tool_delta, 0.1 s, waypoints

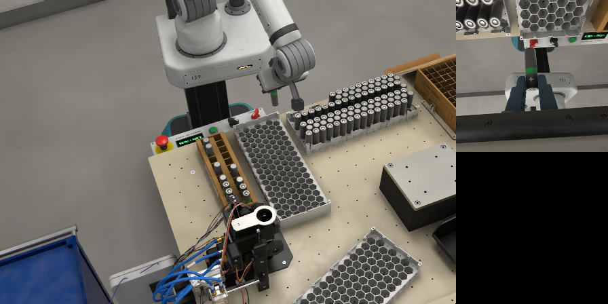R 25 977 1048, -21 83 52, -93 0 -37, 17. Camera 1144, -7 76 65, 100 9 0

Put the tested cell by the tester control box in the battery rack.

R507431499502491501483
